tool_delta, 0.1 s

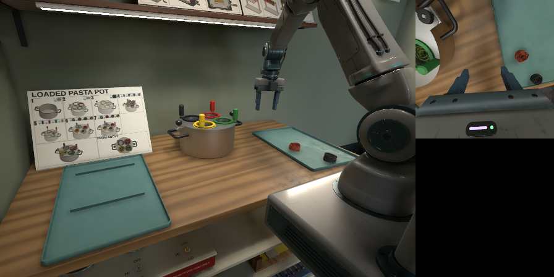R 258 225 922, 0 100 0, 98 0 19, 67. Base. Camera 1308, 1 38 93, 100 -2 0

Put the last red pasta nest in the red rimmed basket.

R490551522500500510500
